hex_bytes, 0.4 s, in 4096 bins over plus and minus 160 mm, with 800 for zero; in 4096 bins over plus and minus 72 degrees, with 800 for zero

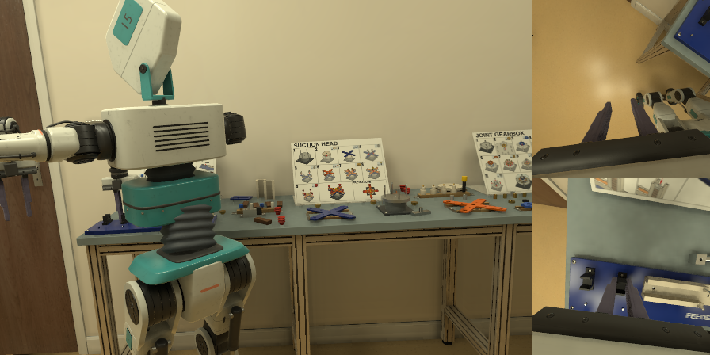R -581 399 1459, 1 100 0, 100 -1 -1, 20. L -761 275 1106, 0 100 0, 78 0 63, 45. Base. Camera 434, -1 18 98, 100 5 0

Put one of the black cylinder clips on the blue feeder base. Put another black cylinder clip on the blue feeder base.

7FE7FC865800800800FFF800800800800800800A6F800800800
